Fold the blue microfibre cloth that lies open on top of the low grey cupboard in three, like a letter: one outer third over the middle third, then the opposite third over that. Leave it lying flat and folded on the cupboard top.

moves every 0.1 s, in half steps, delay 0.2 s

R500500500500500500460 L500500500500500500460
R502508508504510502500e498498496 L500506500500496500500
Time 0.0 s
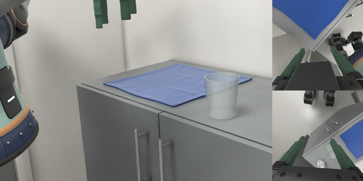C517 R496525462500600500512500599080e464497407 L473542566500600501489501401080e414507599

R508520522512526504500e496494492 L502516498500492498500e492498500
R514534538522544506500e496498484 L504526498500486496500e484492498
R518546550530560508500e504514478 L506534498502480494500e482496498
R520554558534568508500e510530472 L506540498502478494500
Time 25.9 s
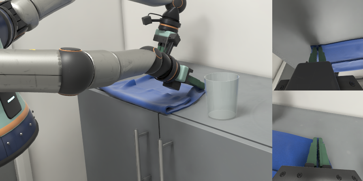C517 R542586536562550561570500429004e468545440 L511588578468593483547500412005e461511581

R514462506506502494500 L514462504512496478500
R514460506506500492500 L514460502512496476500
R510460504506500492500 L512460500512498478500
R508466502506502494500 L510466500512498482500
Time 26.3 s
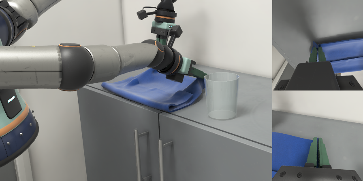C517 R545578537564545562570500428004e468543441 L513580579484598491549500413005e452505585

R506474500504502496500 L508472500508496486500
R504486500 L504486500504498492500
L502496500
hold
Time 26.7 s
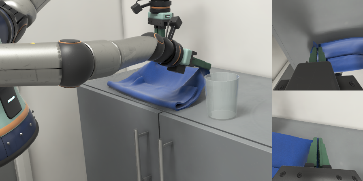C517 R546572538566541563569500428004e468542441 L515574579495600497551500414005e447502587

hold
hold
R494510496502498500500 L494510494506498492500
R488522490502496498500 L486520488510498484500
R480526482502496498500 L476522478514498476500
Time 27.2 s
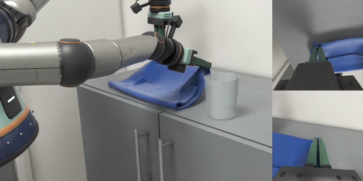C517 R546573538566541563569500428004e468542440 L515574579496600498551500414005e446502588

R472526478504494498500 L470522470516498472500
R468520472504494498500 L466516464518498470500
R464516470504494496500 L462512462518498472500e452496514
R464512470504494496500 L462508462518496472500
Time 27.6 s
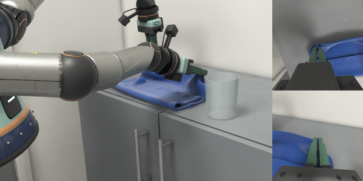C517 R541578533564538566572500430004e470549429 L509579575515598510553501415005e433503594

R464510470504494498500e500522446 L462506464518496472500
R464508472502496498500 L462506468516498474500
R466506474502496498500 L464504470512498478500
R470504478 L468502474506498486500
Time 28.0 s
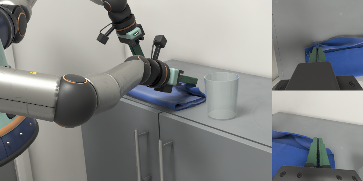C517 R532581526563534570574500433004e470555418 L499581566537589526555501416005e427501595

R476504480 L474502480
R486504490 L486504490
hold
hold
